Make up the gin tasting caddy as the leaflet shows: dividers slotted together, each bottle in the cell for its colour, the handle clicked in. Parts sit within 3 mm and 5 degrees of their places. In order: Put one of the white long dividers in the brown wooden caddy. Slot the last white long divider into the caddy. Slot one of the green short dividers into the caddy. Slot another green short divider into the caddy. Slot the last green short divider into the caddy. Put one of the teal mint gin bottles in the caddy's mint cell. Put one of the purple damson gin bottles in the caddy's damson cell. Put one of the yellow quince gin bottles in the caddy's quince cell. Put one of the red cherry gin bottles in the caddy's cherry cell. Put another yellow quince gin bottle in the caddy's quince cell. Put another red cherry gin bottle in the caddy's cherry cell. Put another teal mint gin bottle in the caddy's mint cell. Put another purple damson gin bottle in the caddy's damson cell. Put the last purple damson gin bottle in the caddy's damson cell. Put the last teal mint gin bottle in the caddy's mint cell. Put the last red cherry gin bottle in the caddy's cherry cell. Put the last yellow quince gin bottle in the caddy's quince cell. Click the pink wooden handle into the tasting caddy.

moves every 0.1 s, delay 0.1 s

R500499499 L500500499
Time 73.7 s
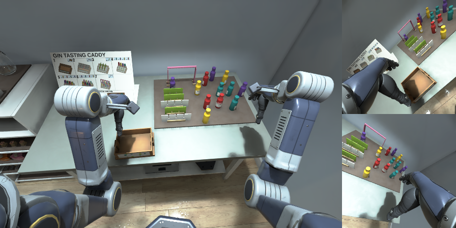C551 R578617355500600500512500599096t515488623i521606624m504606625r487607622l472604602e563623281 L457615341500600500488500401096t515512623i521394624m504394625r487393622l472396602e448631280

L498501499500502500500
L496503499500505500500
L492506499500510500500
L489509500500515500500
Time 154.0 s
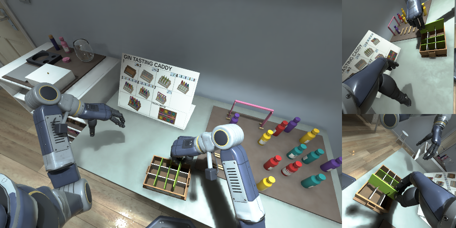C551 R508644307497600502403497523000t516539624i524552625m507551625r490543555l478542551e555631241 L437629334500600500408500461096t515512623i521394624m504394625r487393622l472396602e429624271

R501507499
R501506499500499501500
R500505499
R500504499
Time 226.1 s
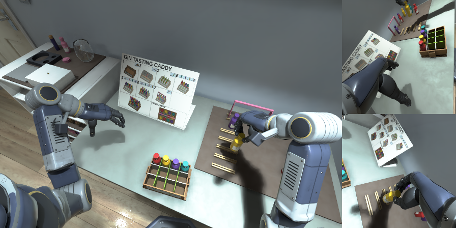C551 R559618319500600502467498594015t515530625i524560626m506561625r490543556l478542551e571628249 L437629334500600500408500461096t515512623i521394624m504394625r487393622l472396602e429624270

R456500479500490500500
R456499478500490501500
R456498478500490501500
R455499478500491500500e496501499
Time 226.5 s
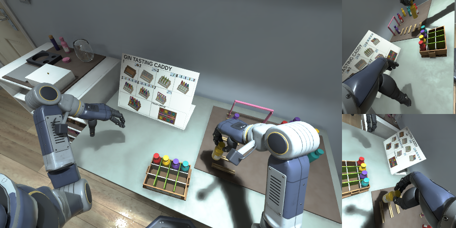C551 R540618310500600502454498589015t515530625i524560626m506561625r490543556l478542551e565630245 L437629334500600500408500461096t515512623i521394624m504394625r487393622l472396602e429624270

R454500477500491500500
R455499478500490500500
R457499479500490501500
R465506483500492501500
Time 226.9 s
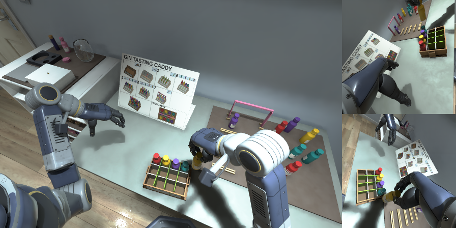C551 R520617301500600502441498581015t515530625i524560626m506561625r490543556l478542551e563630246 L437629334500600500408500461096t515512623i521394624m504394625r487393622l472396602e429624271

R476513487500495500500
R487518493500497500500
R496521498
R501519499
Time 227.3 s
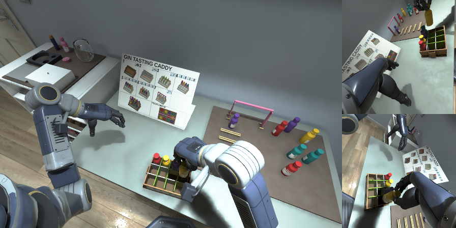C551 R510624297500600502436498577015t515530625i524560626m506561625r490543556l478542551e560631240 L437629334500600500408500461096t515512623i521394624m504394625r487393622l472396602e429624271

R502516499
R501512499
R501509499
hold
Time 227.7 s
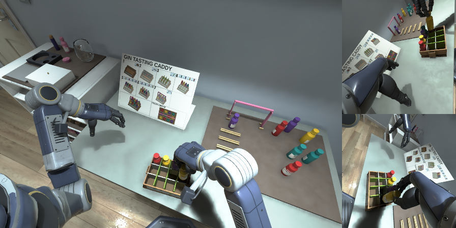C551 R510630297500600502436498577015t515530625i524560626m506561625r490543556l478542551e555631227 L437629334500600500408500461096t515512623i521394624m504394625r487393622l472396602e429624271

hold
hold
R501501499
R501502499499500501500
R501503499498500501500
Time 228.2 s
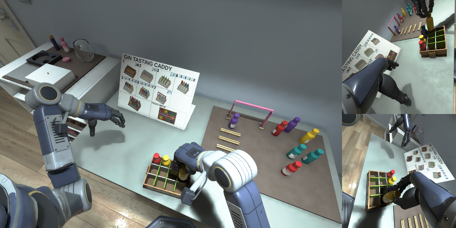C551 R511631297500600502436498577015t515530625i524560626m506561625r490543556l478542551e554631225 L437629334500600500408500461096t515512623i521394624m504394625r487393622l472396602e429624271

R501504499498500500500
R501506499
R501508499t502513496i498492497m500497499
R501511499
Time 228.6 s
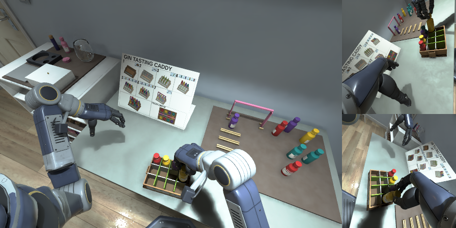C551 R511634297499600500436500577015t515530625i524560626m506561625r490543556l478542551e553631224 L437629334500600500408500461096t515512623i521394624m504394625r487393622l472396602e429624271

R501514499
R501516499
R501517499
R501516499
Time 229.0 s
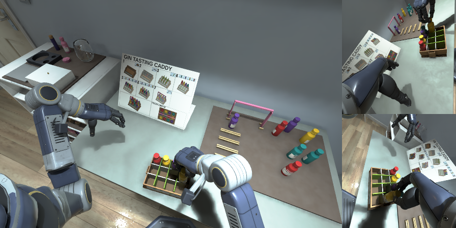C551 R511640297499600500436500577015t515531624i524560626m506561625r490543556l478542551e550630217 L437629334500600500408500461096t515512623i521394624m504394625r487393622l472396602e429624271

R501514499
R500510498
R500506498
R501504499
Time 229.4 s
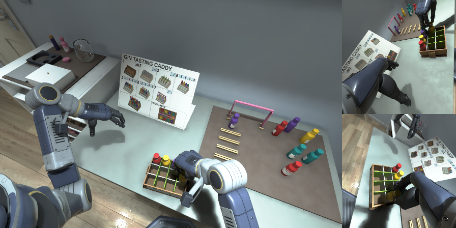C551 R511646297499600500436500577015t515531624i524560626m506561625r490543556l478542551e548628212 L437629334500600500408500461096t515512623i521394624m504394625r487393622l472396602e429624271

R501503499
hold
hold
Rt501506499i499496499m500498500
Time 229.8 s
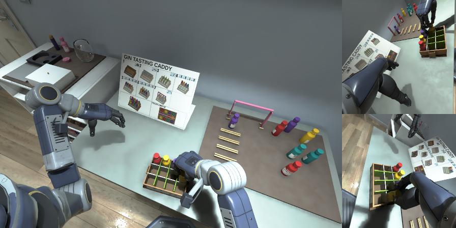C551 R511647297499600500436500577016t515530625i524560626m506561625r490543556l478542551e547628211 L437629334500600500408500461096t515512623i521394624m504394625r487393622l472396602e429624271

Rt500501500i500500501m500500501
Rt500498500i500502500m500502500
Rt500498500i500503500m500503500
Rt500497499i500504499m500504499
Rt500494500i500509500m500507500r500499502l500499501
Ri500507500m500505500r500497503l501497503
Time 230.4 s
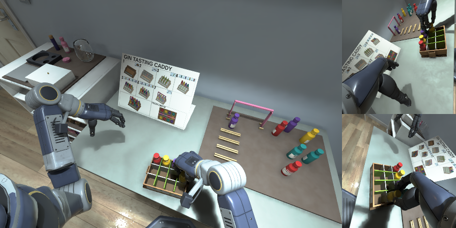C551 R511647297499600500436500577022t515527624i524564626m506565625r490543556l478542551e547628211 L437629334500600500408500461096t515512623i521394624m504394625r487393622l472396602e429624271

Rt500498500i500504500r500498506l500498505
Rr500499504
Rr500500503l500500503
Rr500500502l500501503
